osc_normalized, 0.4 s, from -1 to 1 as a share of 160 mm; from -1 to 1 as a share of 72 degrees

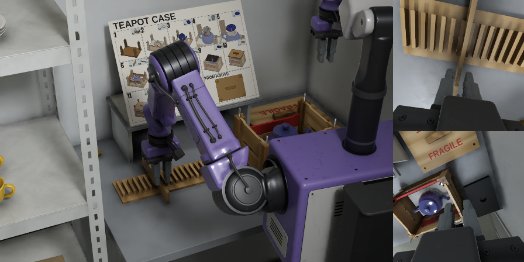R 626 -218 300, 0 0 -100, -8 -100 0, 18. L 494 312 64, 0 0 -100, 12 -99 0, 20. Base. Camera -891 626 1133, 81 -24 -54, -28 -96 1

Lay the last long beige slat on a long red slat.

[0.000, 0.000, 0.000, 0.000, 0.000, 0.000, 0.62, -0.014, -0.004, -0.112, -0.005, 0.006, -0.006, 0.57, 0.000, 0.000, 0.000]
